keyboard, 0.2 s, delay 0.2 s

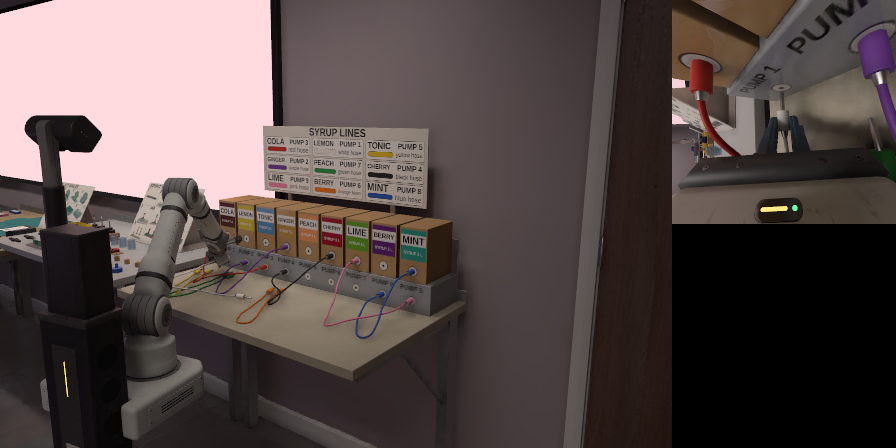R -483 595 2222, -17 56 81, 53 75 -41, 16. Base. Camera 639, 0 20 98, 100 0 0

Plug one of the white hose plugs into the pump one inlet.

> d3 w4 x16
